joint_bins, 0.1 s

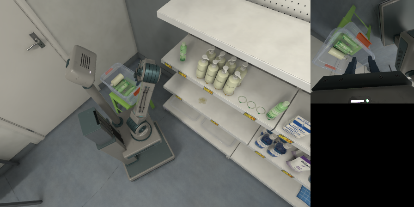R joints -15 27 51 121 5 42 -108, 198 384 777, -38 16 -91, -24 -97 -7, 35. Torso joints 329. Base. Camera 83 -446 1890, 13 45 -88, 90 -43 -9

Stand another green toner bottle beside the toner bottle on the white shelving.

104 128 120 123 110 128 143 81 128 128 128 128
